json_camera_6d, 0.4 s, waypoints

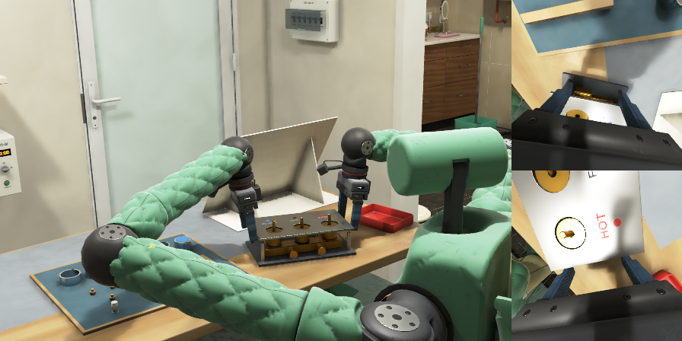R 245 131 1845, -10 96 26, -23 -27 93, 85. L -17 153 1788, 15 94 31, -23 -27 93, 84. Camera 737, -3 -96 -29
{"right": {"position": [0.245, 0.131, 1.845], "rotation": [-0.968, -0.031, -0.249, -0.232, -0.272, 0.934], "gripper": 0.085}, "left": {"position": [-0.017, 0.153, 1.788], "rotation": [-0.960, 0.217, -0.175, -0.231, -0.272, 0.934], "gripper": 0.084}}

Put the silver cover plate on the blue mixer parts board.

{"right": {"position": [0.243, 0.126, 1.843], "rotation": [-0.967, -0.039, -0.252, -0.232, -0.273, 0.934], "gripper": 0.085}, "left": {"position": [-0.013, 0.149, 1.787], "rotation": [-0.959, 0.225, -0.171, -0.231, -0.272, 0.934], "gripper": 0.084}}
